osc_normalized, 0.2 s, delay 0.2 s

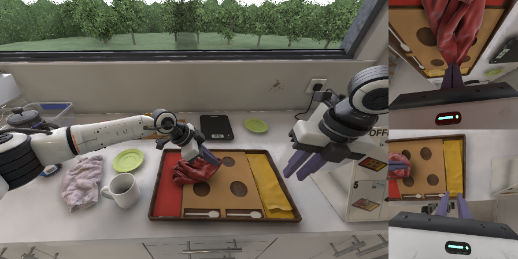R 391 -294 173, 10 3 -99, -25 -97 -6, 25. L 514 -101 87, 5 -63 -77, 100 8 0, 2. Base. Head -3 39. Camera 156 -5 533, 78 -4 -63, -5 -100 0

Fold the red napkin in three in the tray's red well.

[-0.019, -0.016, -0.004, -0.043, -0.035, 0.027, 0.62, -0.008, -0.110, -0.087, 0.050, 0.002, -0.005, 1.00, 0.000, 0.000, 0.000, 0.000, 0.000]
